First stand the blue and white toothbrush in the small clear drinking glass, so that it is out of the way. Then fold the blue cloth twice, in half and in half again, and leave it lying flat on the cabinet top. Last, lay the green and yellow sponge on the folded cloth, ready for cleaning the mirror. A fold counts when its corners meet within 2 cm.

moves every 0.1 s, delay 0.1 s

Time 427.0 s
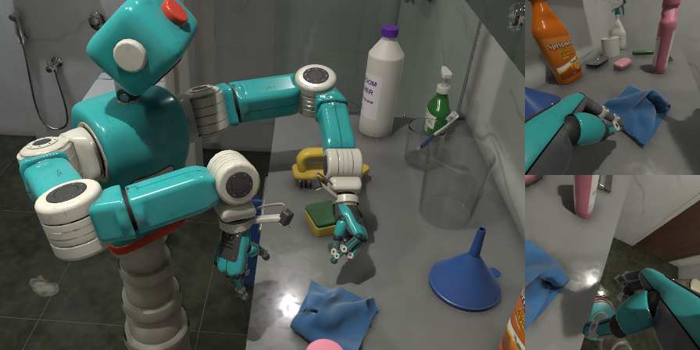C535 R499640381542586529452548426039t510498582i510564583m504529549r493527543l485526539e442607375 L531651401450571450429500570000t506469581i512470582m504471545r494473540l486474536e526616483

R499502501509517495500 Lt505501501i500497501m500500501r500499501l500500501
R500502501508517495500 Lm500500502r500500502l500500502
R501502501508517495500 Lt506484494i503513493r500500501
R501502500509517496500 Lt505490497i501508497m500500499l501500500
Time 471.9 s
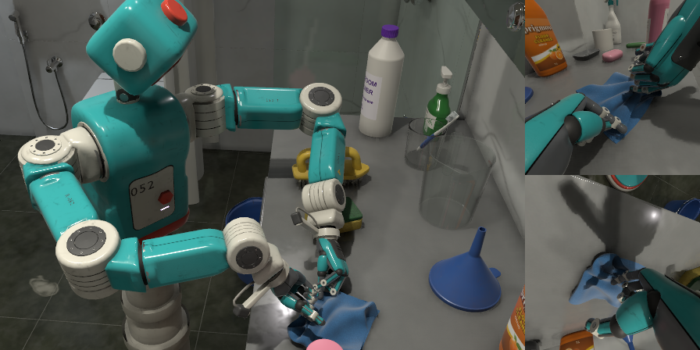C535 R521653372577541451501577564034t510501582i510561583m504529549r493527543l485526539e444625375 L523662393451571449428500570000t506461579i513480577m504467546r493472537l486472534e527621474

R495504502
R495503502
R496504503
R496504503
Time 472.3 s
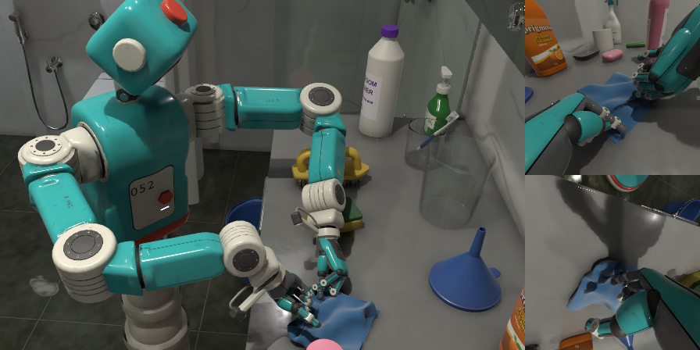C535 R520656373577541451501577564034t510501582i510561583m504529549r493527543l485526539e443626374 L523662393451571449428500570000t506461579i513480577m504467546r493472537l486472534e527621474

R497503502
Li501504498
R498500501
Ri500503500
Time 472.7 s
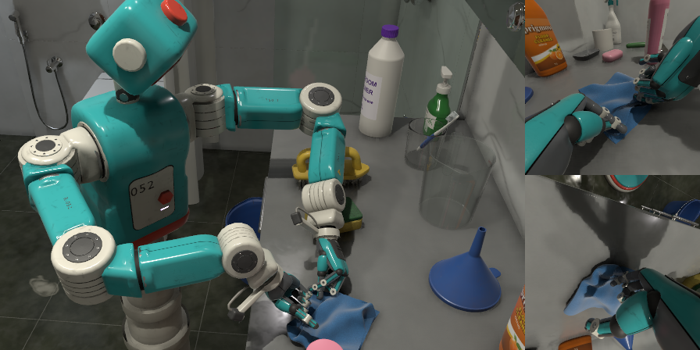C535 R520657374577541451501577564033t510501582i510559583m504529549r493527543l485526539e442627374 L523662393451571449428500570000t506461579i513480577m504467546r493472537l486472534e527621474

Ri500504500
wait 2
Ri500504499
Ri500505499
R498496501
R497491501
R493488503i501504500
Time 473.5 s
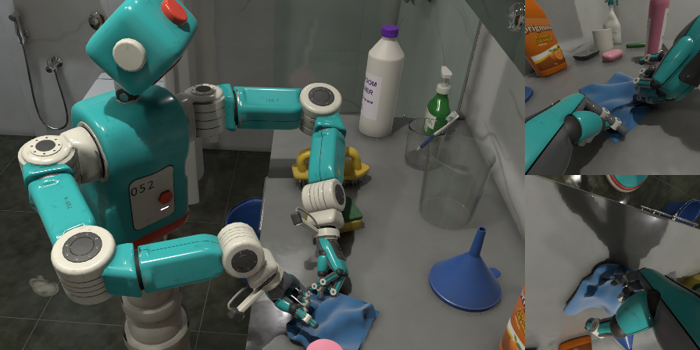C535 R519656374577541451501576564034t510501582i509561583m504529549r493527543l485526539e442627374 L523662393451571449428500570000t506460579i514481576m504466545r493472537l486472534e527622474

R489487505i500499500
R485487506i500497500
R481488507i500497500e487492493
R480489507501499500500
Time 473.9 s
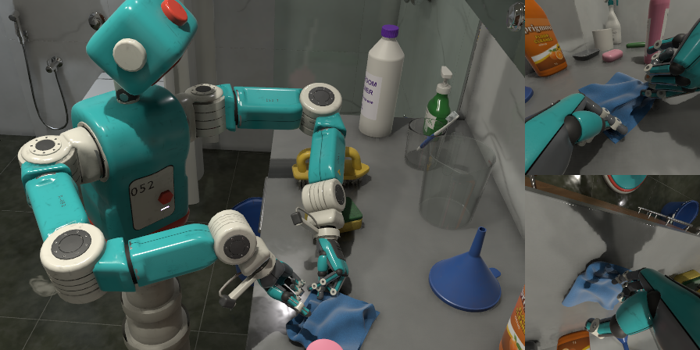C535 R516651376577541451501577564035t510501582i510562582m504529549r493527543l485526539e439624372 L523662393451571449428500570000t506460579i514481576m504466545r493472537l486472534e527622474

R481489507
R488492505
hold
R498499501
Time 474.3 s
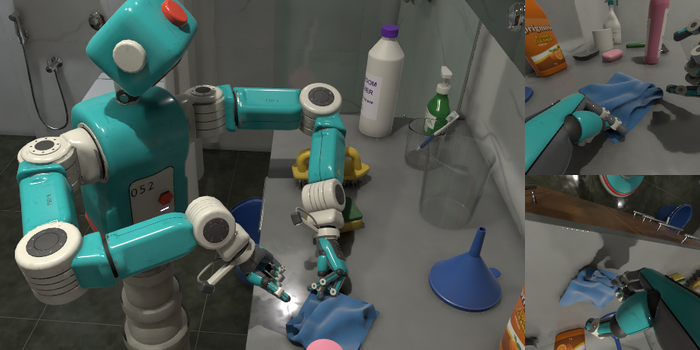C535 R509647378577541452500576565034t510501582i510561582m504529549r493527543l485526539e434621370 L523662393451571449428500570000t506460579i514482576m504466545r493472537l486472534e527622474

hold
hold
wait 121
L498494500
L499488500t505492496i500501500m500501500
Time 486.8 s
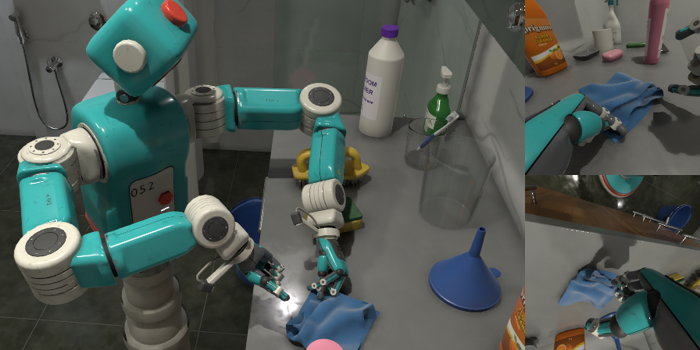C535 R509647378577541452500576565034t510501582i510561582m504529549r493527543l485526539e434621370 L523662393451571449428500570000t506460579i514482575m504466545r493472537l486472534e527622474

L501485501501501499500t505499499i499494503m500502501r500500501l500500501
L504484501502502498500t502513503i497482507m500503503r500501502l501501503
L512483498505503494500t503520504i496473507m500503502r500501506l500501503
L520482495507505491500t501523503i496473507m500503503r500501503
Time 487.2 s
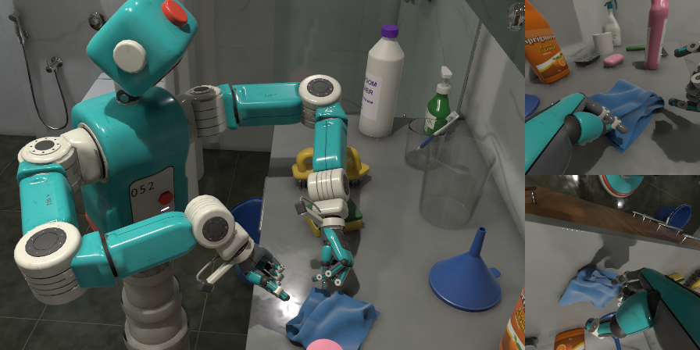C535 R509647378577541452500576565034t510501582i510561582m504529549r493527543l485526539e434621370 L525656393451573452430500571000t506464579i513477578m504468547r493472539l486473536e527617475

L523484491508507490500t502519503m500502501
L522488488508507490500t503511501i499491501m500501500r500500501l500500501
L519495485508507491500m500501500
L516500483507506492500t502502500
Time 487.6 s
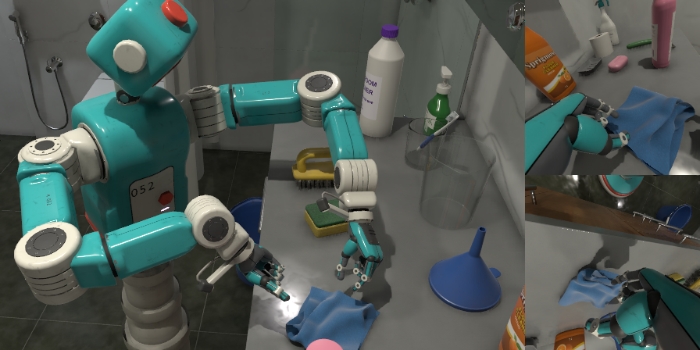C535 R509647378577541452500576565034t510501582i510561582m504529549r493527543l485526539e434621370 L536650389459584465437501577012t509484582i510454583m504470549r493473542l485473537e527613468

L512503484506505493500r500500501l500500501
L509504488504504494500
L504502494502502497500r500500501
Ll501501501
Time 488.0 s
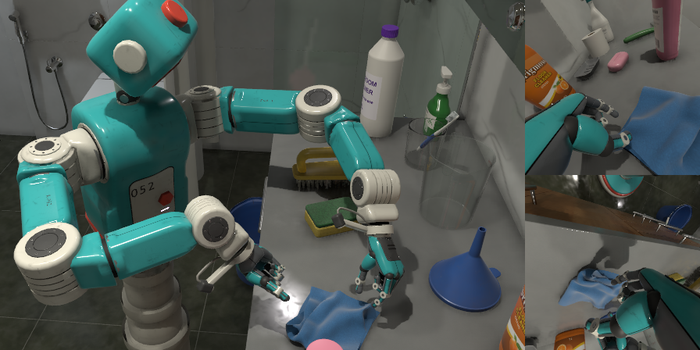C535 R509647378577541452500576565034t510501582i510561582m504529549r493527543l485526539e434621370 L542652383464590475442500582013t510485582i510453583m504471549r493473543l485473538e526614458

hold
hold
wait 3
L498499502
hold
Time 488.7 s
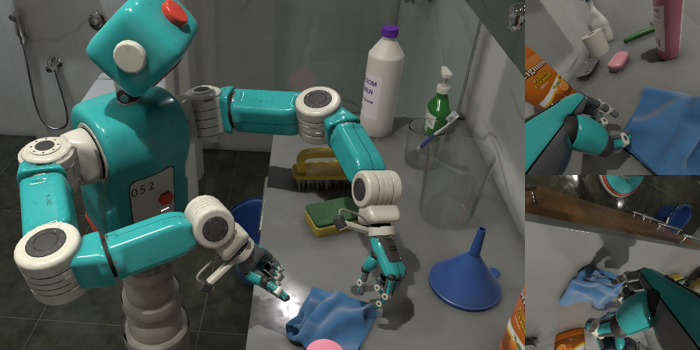C535 R509647378577541452500576565034t510501582i510561582m504529549r493527543l485526539e434621370 L542652383464590475442500582013t510485582i510453583m504471549r493473543l486474539e525615457

hold
hold
L498504501
L499508501
L500510502
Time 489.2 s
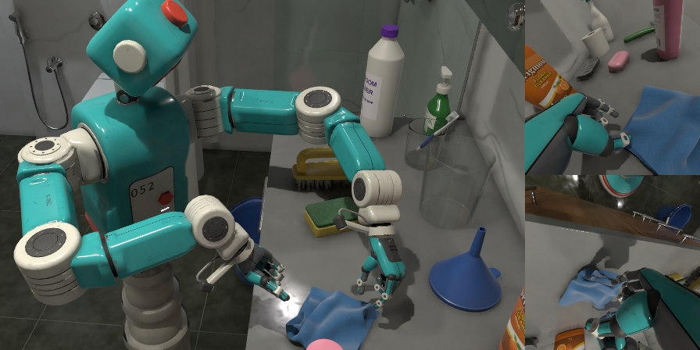C535 R509647378577541452500576565034t510501582i510561582m504529549r493527543l485526539e434621370 L542653383464590475442500582013t510485582i510453583m504471549r493473543l486474539e525615457

L500511502
L499511502
L498510501
L498505501
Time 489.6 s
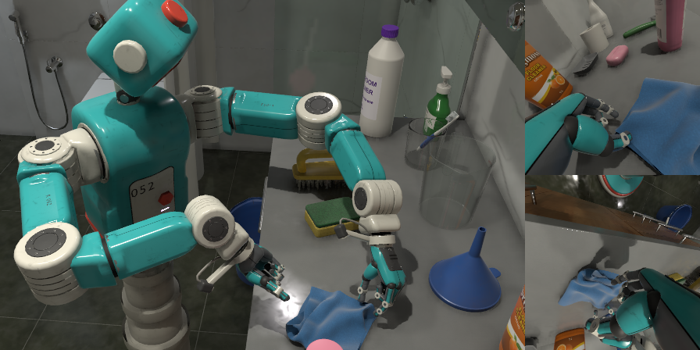C535 R509647378577541452500576565034t510501582i510561582m504529549r493527543l485526539e434621370 L543658383464590475442500582013t510485582i510453583m504471549r493473543l486474539e526618457

L498501501
hold
Lt500496500i500504500
Lt500494499i500506499
Lt500497500i500503500
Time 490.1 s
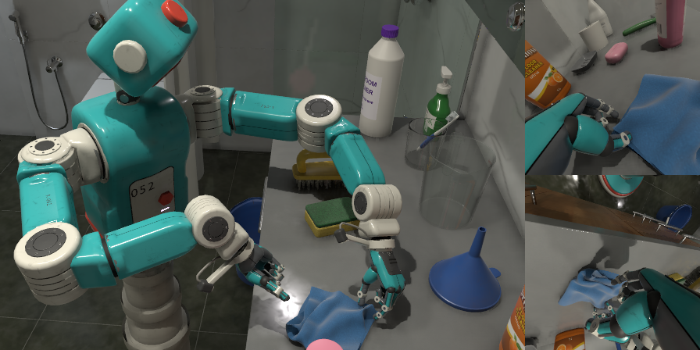C535 R509647378577541452500576565034t510501582i510561582m504529549r493527543l485526539e434621370 L543659383464590475442500582012t510484582i510454583m504471549r493473543l486474539e526619456

Lt500495499i500505499
Lt500498500i500503500
Lt500501500i500501500
Lt501495499i501505499m500500499
Lt500498500i500501500m501500500
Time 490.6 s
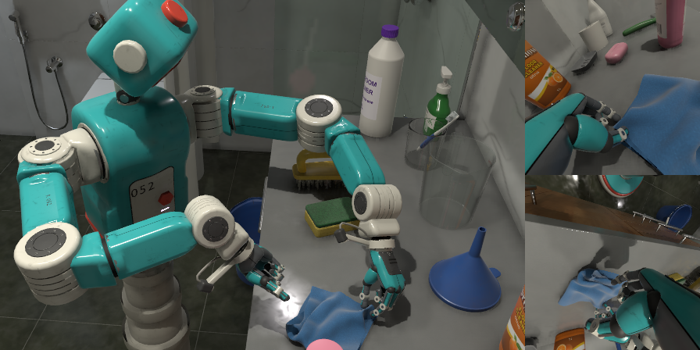C535 R509647378577541452500576565034t510501582i510561582m504529549r493527543l485526539e434621370 L543659383464590475442500582004t510479582i510460582m504471549r493473543l486474539e526619456

Lt500497499i500504499
Lt499501501i499498501m500500501
Lt500498499i500503499
Lt501492498i502508497m500500498r500500498l500500499
Lt501487495i502513494l501500498
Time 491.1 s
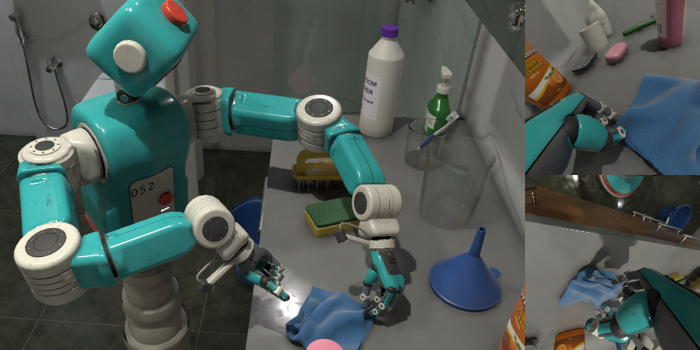C535 R509647378577541452500576565034t510501582i510561582m504529549r493527543l485526539e434621370 L543659383464590475442500582000t510477581i511462582m504471549r493473543l486474539e526619456

Lt501489496
Lm500500498r500500498l501500498
Li502510496m500500498
Lr500500498l500500498
Lm500500498
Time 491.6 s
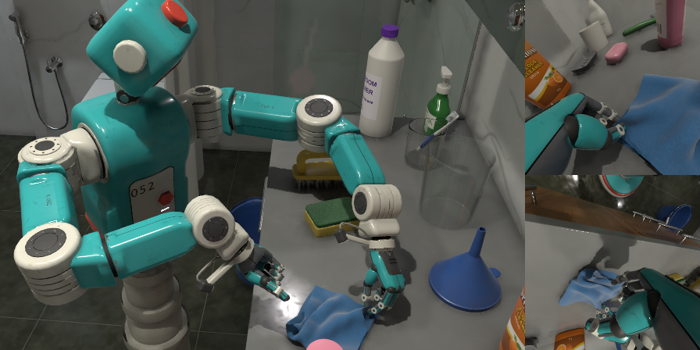C535 R509647378577541452500576565034t510501582i510561582m504529549r493527543l485526539e434621370 L543659383464590475442500582000t511475581i512465581m504471546r493473541l487474537e526619456

Lt500489496i499510495m500500498r500500498l500500498
hold
Lt501489496m500500498l500499499
Lr500499499
